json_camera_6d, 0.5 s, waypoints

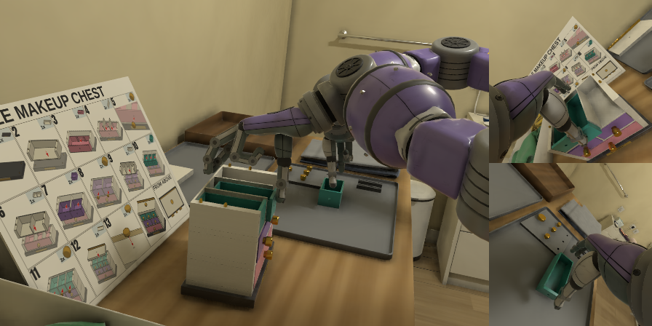R 208 26 1112, 8 96 26, 26 -28 92, 96, tips 15 -12 123, 24 106 124, 6 106 126, -10 41 66. L 1 27 757, -37 92 15, 91 39 -15, 96, tips 15 13 123, 23 -105 125, 6 -106 125, -10 -40 65. Base. Camera 426, 9 -94 -32
{"right": {"position": [0.208, 0.026, 1.112], "rotation": [-0.961, 0.009, 0.277, 0.264, -0.276, 0.924], "gripper": 0.096, "thumb": [0.015, -0.012, 0.123], "index": [0.024, 0.106, 0.124], "middle": [0.006, 0.106, 0.126], "ring": [-0.010, 0.041, 0.066]}, "left": {"position": [0.001, 0.027, 0.757], "rotation": [0.193, -0.086, 0.978, 0.910, 0.387, -0.145], "gripper": 0.096, "thumb": [0.015, 0.013, 0.123], "index": [0.023, -0.105, 0.125], "middle": [0.006, -0.106, 0.125], "ring": [-0.010, -0.040, 0.065]}, "base": [0.000, 0.000, 0.000]}

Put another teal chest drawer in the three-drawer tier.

{"right": {"position": [0.208, 0.026, 1.112], "rotation": [-0.961, 0.009, 0.277, 0.264, -0.276, 0.924], "gripper": 0.096, "thumb": [0.015, -0.012, 0.123], "index": [0.024, 0.107, 0.125], "middle": [0.006, 0.106, 0.126], "ring": [-0.010, 0.041, 0.065]}, "left": {"position": [-0.008, 0.026, 0.760], "rotation": [0.193, -0.086, 0.977, 0.910, 0.389, -0.146], "gripper": 0.096, "thumb": [0.015, 0.013, 0.123], "index": [0.024, -0.106, 0.124], "middle": [0.006, -0.106, 0.126], "ring": [-0.010, -0.040, 0.065]}, "base": [0.000, 0.000, 0.000]}
